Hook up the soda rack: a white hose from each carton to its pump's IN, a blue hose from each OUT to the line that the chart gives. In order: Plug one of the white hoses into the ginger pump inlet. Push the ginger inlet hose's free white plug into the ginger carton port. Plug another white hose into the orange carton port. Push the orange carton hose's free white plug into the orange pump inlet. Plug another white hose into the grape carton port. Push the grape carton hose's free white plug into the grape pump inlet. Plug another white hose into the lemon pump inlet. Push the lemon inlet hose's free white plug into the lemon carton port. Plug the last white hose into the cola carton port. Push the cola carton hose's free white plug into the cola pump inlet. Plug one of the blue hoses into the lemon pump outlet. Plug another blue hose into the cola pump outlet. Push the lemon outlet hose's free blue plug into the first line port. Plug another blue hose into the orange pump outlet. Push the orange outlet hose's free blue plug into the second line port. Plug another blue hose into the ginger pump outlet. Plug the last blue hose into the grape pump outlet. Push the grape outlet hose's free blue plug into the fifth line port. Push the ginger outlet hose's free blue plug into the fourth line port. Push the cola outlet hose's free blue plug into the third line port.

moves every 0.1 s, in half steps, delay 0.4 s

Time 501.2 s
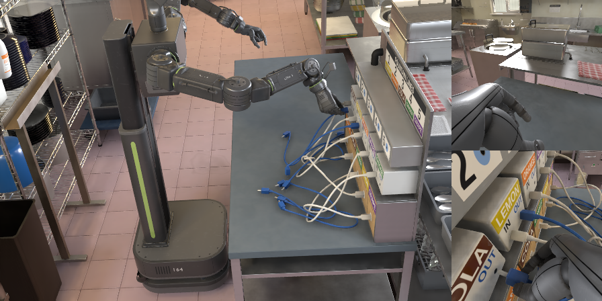C534 R584747672564571529497541409003t513528604i513552605m505537553r491536547l482535543e491706644 L519739820540576449422500437017t513481604i513440605m505463562r492466556l482467550e420681860

hold
Rt505526488
hold
hold
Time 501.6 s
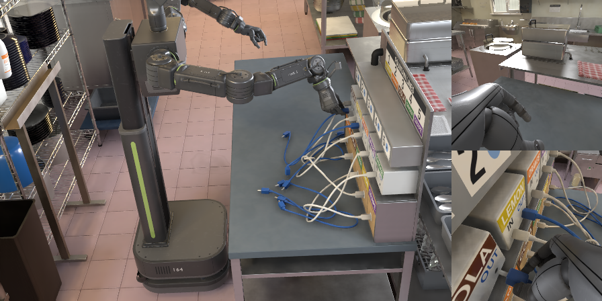C534 R585747672557576530494541409003t513528604i513552605m505537553r491536547l482535543e493703648 L519739820540576449422500437017t513481604i513440605m505463562r492466556l482467550e420681860

hold
hold
hold
hold
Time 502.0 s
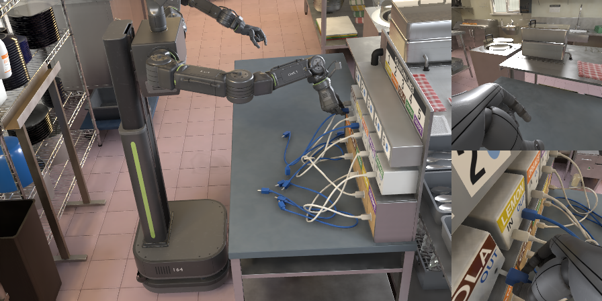C534 R585747672557576530494541409003t514528604i513552605m505537553r491536547l482535543e493702648 L519739820540576450422500437017t513481604i513440605m505463562r492466556l482467550e420681860

hold
hold
hold
hold
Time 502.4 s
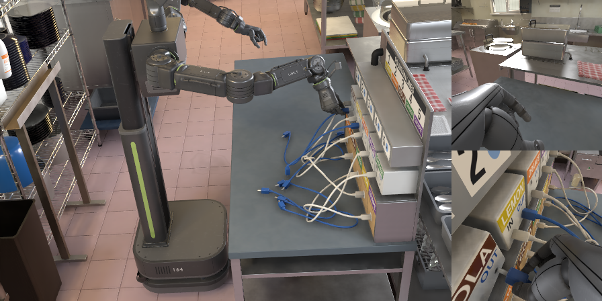C534 R585747672557576530494541409003t514528604i513552605m505537553r491536547l482535543e493702648 L519739820540576449422500437017t513481604i513440605m505463562r492466556l482467550e420681860

hold
hold
hold
hold
